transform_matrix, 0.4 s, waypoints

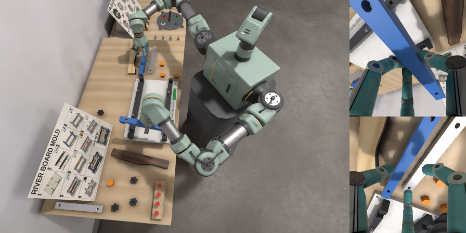R 266 -573 99, 0 0 -100, -80 61 0, 56, tips 0 -36 146, 31 18 147, -31 18 146. L 492 -43 221, 9 -25 -96, 70 71 -12, 15, tips 0 28 146, 5 -6 143, -8 -6 143. Base. Camera 564 320 1002, -22 -37 -90, -84 54 -1
right matrix: -0.607 -0.795 0.000 0.266 -0.795 0.607 0.001 -0.573 -0.001 0.000 -1.000 0.099; gripper: 0.056; thumb: 0.000 -0.036 0.146; index: 0.031 0.018 0.147; middle: -0.031 0.018 0.146
left matrix: -0.711 0.698 0.090 0.492 0.662 0.707 -0.250 -0.043 -0.238 -0.118 -0.964 0.221; gripper: 0.015; thumb: 0.000 0.028 0.146; index: 0.005 -0.006 0.143; middle: -0.008 -0.006 0.143
base: 0.000 0.000 0.000

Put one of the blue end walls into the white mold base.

right matrix: -0.607 -0.795 0.002 0.265 -0.795 0.607 0.001 -0.573 -0.002 -0.001 -1.000 0.092; index: 0.031 0.017 0.147
left matrix: -0.796 0.605 -0.005 0.503 0.605 0.796 -0.002 -0.075 0.003 -0.004 -1.000 0.113; gripper: 0.000; thumb: 0.000 -0.002 0.131; index: 0.000 0.014 0.134; middle: -0.006 0.011 0.137
